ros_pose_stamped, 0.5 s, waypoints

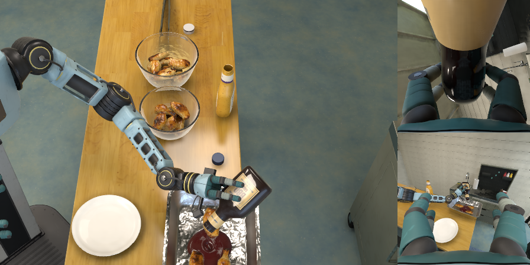R 418 -81 405, 44 90 -7, 90 -42 13, 112, tips 19 -66 131, 19 66 131, -19 66 131, -19 -66 131. L 698 414 213, 89 32 32, 10 55 -83, 44, tips 19 30 130, 19 -30 131, -19 -30 131, -19 29 131. Camera 1116 -213 1438, -41 45 -79, 71 70 3
right_pose: {position: {x: 0.4183, y: -0.0810, z: 0.4046}, orientation: {x: -0.593, y: -0.429, z: -0.600, w: 0.321}}
right_gripper: {position: 0.1117}
right_thumb: {thumb_x: 0.0186, thumb_y: -0.0658, thumb_z: 0.1312}
right_index: {index_x: 0.0186, index_y: 0.0657, index_z: 0.1312}
right_middle: {middle_x: -0.0186, middle_y: 0.0657, middle_z: 0.1312}
right_ring: {ring_x: -0.0186, ring_y: -0.0657, ring_z: 0.1312}
left_pose: {position: {x: 0.6977, y: 0.4143, z: 0.2132}, orientation: {x: -0.379, y: 0.442, z: -0.286, w: 0.761}}
left_gripper: {position: 0.0435}
left_thumb: {thumb_x: 0.0186, thumb_y: 0.0297, thumb_z: 0.1303}
left_index: {index_x: 0.0186, index_y: -0.0301, index_z: 0.1311}
left_middle: {middle_x: -0.0186, middle_y: -0.0301, middle_z: 0.1310}
left_ring: {ring_x: -0.0186, ring_y: 0.0295, ring_z: 0.1309}

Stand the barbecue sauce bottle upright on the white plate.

right_pose: {position: {x: 0.4180, y: -0.0807, z: 0.4044}, orientation: {x: -0.593, y: -0.429, z: -0.601, w: 0.321}}
left_pose: {position: {x: 0.7020, y: 0.4383, z: 0.1752}, orientation: {x: -0.534, y: 0.402, z: -0.355, w: 0.654}}
left_gripper: {position: 0.0287}
left_thumb: {thumb_x: 0.0186, thumb_y: 0.0017, thumb_z: 0.1203}
left_index: {index_x: 0.0186, index_y: 0.0108, index_z: 0.1121}
left_middle: {middle_x: -0.0186, middle_y: 0.0107, middle_z: 0.1121}
left_ring: {ring_x: -0.0186, ring_y: -0.0106, ring_z: 0.1129}
